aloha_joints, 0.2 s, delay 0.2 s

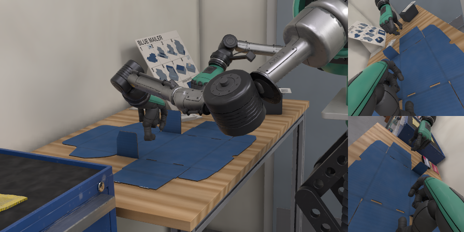R joints 32 43 -35 99 83 -68 -49, 460 -126 86, 4 12 -99, 23 97 13, 29, tips 16 16 107, 16 78 108, 6 43 74, -10 40 66, -22 39 60. L joints 40 47 -41 90 96 -70 -62, 474 171 86, 2 -12 -99, -12 98 -12, 30, tips 16 -16 107, 16 -78 108, 6 -43 74, -10 -40 66, -21 -39 60. Torso joints 350. Base. Camera -150 1273 484, 45 -86 -26, -89 -45 -3
[0.692, 0.829, -0.720, 1.565, 1.667, -1.230, -1.087, 0.31, 0.016, -0.016, 0.107, 0.016, -0.078, 0.108, 0.006, -0.043, 0.074, -0.010, -0.040, 0.066, -0.021, -0.039, 0.060, 0.561, 0.751, -0.617, 1.726, 1.452, -1.180, -0.850, 0.31, 0.016, 0.016, 0.107, 0.016, 0.078, 0.108, 0.006, 0.043, 0.074, -0.010, 0.040, 0.066, -0.022, 0.039, 0.060, 0.350, 0.000, 0.000, 0.000]

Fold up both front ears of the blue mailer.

[0.427, 1.047, -0.674, 1.788, 1.702, -1.092, -1.126, 0.31, 0.016, -0.016, 0.106, 0.016, -0.078, 0.108, 0.006, -0.043, 0.074, -0.010, -0.040, 0.066, -0.021, -0.040, 0.060, 0.307, 0.954, -0.601, 1.952, 1.441, -1.036, -0.835, 0.30, 0.016, 0.016, 0.107, 0.016, 0.078, 0.108, 0.006, 0.043, 0.074, -0.010, 0.040, 0.065, -0.021, 0.039, 0.060, 0.349, 0.000, 0.000, 0.000]
